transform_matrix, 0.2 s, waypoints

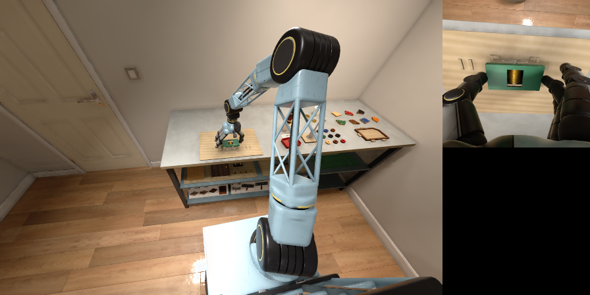R 700 3 77, 0 2 -100, 6 100 2, 112, tips 0 -71 176, 30 95 177, 0 64 178, -30 94 176. Camera 17 189 804, 66 -12 -75, -18 -98 0
matrix: -0.998 0.061 -0.001 0.700 0.060 0.998 0.020 0.003 0.002 0.020 -1.000 0.077; gripper: 0.112; thumb: 0.000 -0.071 0.176; index: 0.030 0.095 0.177; middle: 0.000 0.064 0.178; ring: -0.030 0.094 0.176

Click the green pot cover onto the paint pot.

matrix: -0.998 0.061 -0.002 0.701 0.061 0.998 0.021 0.003 0.004 0.021 -1.000 0.067; gripper: 0.098; thumb: 0.000 -0.059 0.177; middle: 0.000 0.047 0.178
